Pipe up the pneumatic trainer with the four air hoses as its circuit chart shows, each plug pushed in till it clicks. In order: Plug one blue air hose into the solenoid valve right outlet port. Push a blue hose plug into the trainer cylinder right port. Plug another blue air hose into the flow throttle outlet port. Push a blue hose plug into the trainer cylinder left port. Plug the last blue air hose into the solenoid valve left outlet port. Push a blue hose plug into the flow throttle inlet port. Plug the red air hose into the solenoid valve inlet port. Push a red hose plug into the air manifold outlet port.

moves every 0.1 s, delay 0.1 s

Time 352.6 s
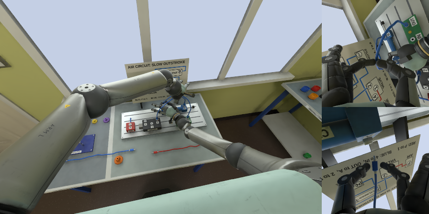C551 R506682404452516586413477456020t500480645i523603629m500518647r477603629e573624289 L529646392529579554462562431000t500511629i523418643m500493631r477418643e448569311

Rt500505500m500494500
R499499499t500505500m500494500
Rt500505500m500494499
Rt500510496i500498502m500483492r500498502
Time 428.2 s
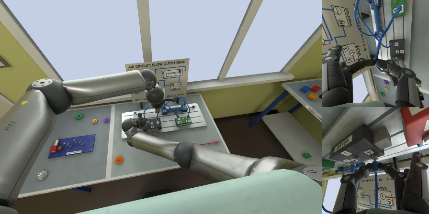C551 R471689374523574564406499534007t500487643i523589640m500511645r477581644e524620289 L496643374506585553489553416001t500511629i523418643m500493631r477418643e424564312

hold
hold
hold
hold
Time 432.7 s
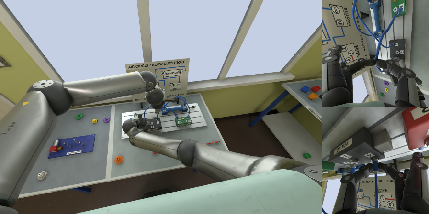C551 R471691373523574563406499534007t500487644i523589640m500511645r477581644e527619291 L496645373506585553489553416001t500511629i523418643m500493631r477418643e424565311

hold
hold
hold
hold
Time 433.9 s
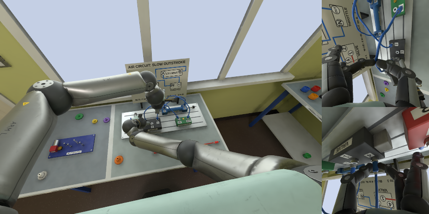C551 R471691374523574564406499534009t500486644i523589640m500512646r477580644e526619291 L496645374506585553489553416001t500511629i523418643m500493631r477418643e424565311

R501499499t500499500
Rm500500499
Rt500497500m500501499
Rt500492500i500504497m500507500r500507496
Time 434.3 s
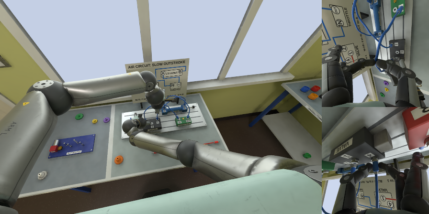C551 R471691374523574564406499534012t500484644i523589640m500514646r477581644e526619291 L496645374506585553489553416001t500511629i523418643m500493631r477418643e423565311

Rt500491500i500507495m500509500r500512493
Rt500494501i500507494r500516489
Ri500507494m500503501r500514490
hold
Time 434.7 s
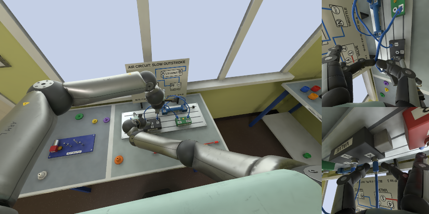C551 R471691374523574564406499534028t500477645i523595636m500522646r477594636e526619291 L496645374506585553489553416001t500511629i523418643m500493631r477418643e423565311

Rr500506495
hold
hold
Rr500502498
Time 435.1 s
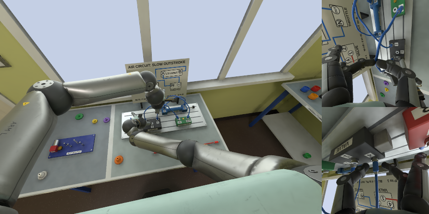C551 R471691374523574564406499534029t500476645i523594636m500523647r477601631e526619291 L496645374506585553489553416001t500511629i523418643m500493631r477418643e423565311

hold
hold
R497496493r500503497
R494494487
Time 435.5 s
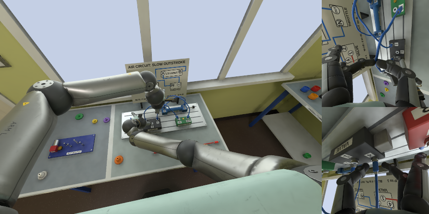C551 R471691374523574564406499534029t500476645i523594636m500522647r477600631e526619291 L496645374506585553489553416001t500511629i523418643m500493631r477418643e423565311

R496490481500500499500
R500488476501499498500
R506487476501497496500 L501499499
R513487477501496494500 L503500499
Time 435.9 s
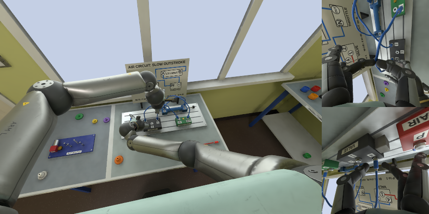C551 R470687365523573564406501533029t500476645i523594636m500522647r477601631e531621292 L496645374506585553489553416001t500511629i523418643m500493631r477418643e424565312

R518487480501496494500 L504501500
R521488481501497494500 L504502500501499500500
R524490485501496493500 L504502500
R527492489501495492500 L503501500
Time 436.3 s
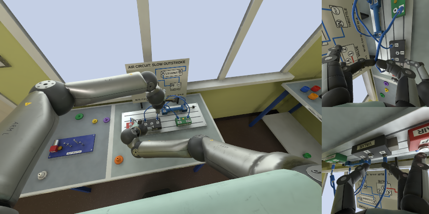C551 R477682357525570567404509527029t500476645i523594636m500522647r477600631e541618300 L497646374506584553490554416001t500511629i523418643m500493631r477418643e425566312

R529494493501496492500 L503501500501500500500
R530495496501496492500 L503501500501499500500
R529496498501496493500 L503502500501499500500
R530497499501496493500 L503502500
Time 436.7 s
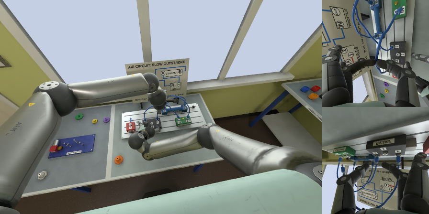C551 R489680354528566570404519520029t500476645i523594636m500522647r477600631e550612308 L499647375506584554491554417001t500511629i523418643m500493631r477418643e426567312

R530498500501496494500 L504502499501500500500
R529498500501497494500 L504501499501499500500
R529498500501497494500 L503501499
R528498501501496494500 L502501500501499500500
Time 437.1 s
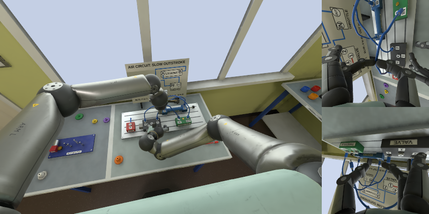C551 R502680354529562572405527515029t500476645i523594636m500522647r477600631e559606313 L500648375505583555492555417000t500511629i523418643m500493631r477418643e428568312

R529499503501496494500 L501501500
R529499504501496494500 L501500500
R528499506501497495500 L501499499
R527500507501497495500
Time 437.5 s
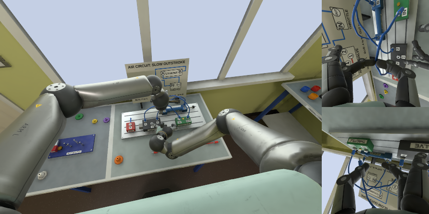C551 R515679356530559575407535509029t500476645i523594636m500522647r477600631e567602316 L501649376505583556492556417000t500511629i523418643m500493631r477418643e429568312

R526501510501497495500
R524500511500497496500
R519500509500498497500
R513500506501499497500
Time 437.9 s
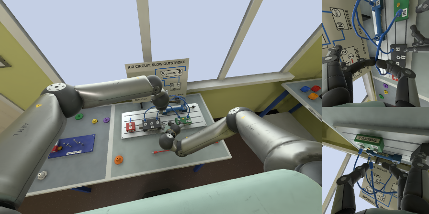C551 R526680361530557577409541506029t500476645i523594636m500522647r477600631e576601314 L501649376505583556492556417000t500511629i523418643m500493631r477418643e429568312

R507499502
hold
R499499498
hold
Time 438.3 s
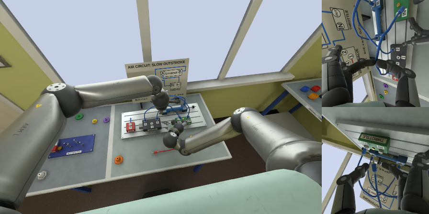C551 R529680362531555577410543505029t500476645i523594636m500522647r477600631e577601314 L501649376505583556492556417000t500511629i523418643m500493631r477418643e429568312

hold
hold
hold
hold
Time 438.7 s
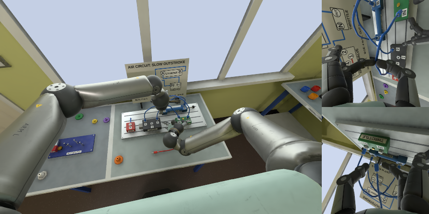C551 R529680363531555577410543505029t500476645i523594636m500522647r477600631e577601314 L501649376505583556492556417000t500511629i523418643m500493631r477418643e429568312

R497498498 L499499498
L499498497
hold
hold
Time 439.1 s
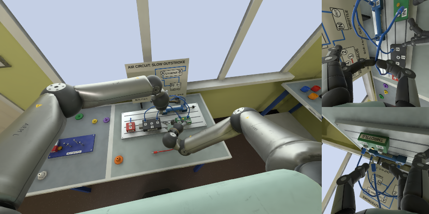C551 R528680362531555577410543505029t500476645i523594636m500522647r477600631e577601314 L501649375505583556492556417000t500511629i523418643m500493631r477418643e429568312

hold
hold
hold
hold
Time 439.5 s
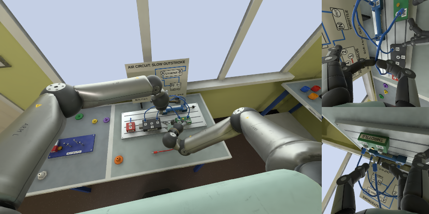C551 R528680362531555577410543505029t500476645i523594636m500522647r477600631e577601314 L501649375505583556492556417000t500511629i523418643m500493631r477418643e429568312

hold
hold
hold
hold
